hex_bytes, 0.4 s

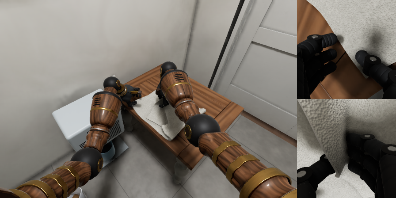R 83 629 586, -4 100 5, 55 7 -83, 4, tips 0 -12 145, 23 9 146, 0 10 147, -23 8 146. L -77 635 622, 39 82 42, -19 52 -83, 25, tips 0 22 145, 23 -21 146, 0 -21 146, -23 -21 146. Head 3 46. Camera 1115, 0 72 70, 100 0 0

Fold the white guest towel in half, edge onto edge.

7ED70A76587E8637FAFFF8008008008008008008008008008008008007F1809809800800800CA2800800800800800800800800800800800800800800
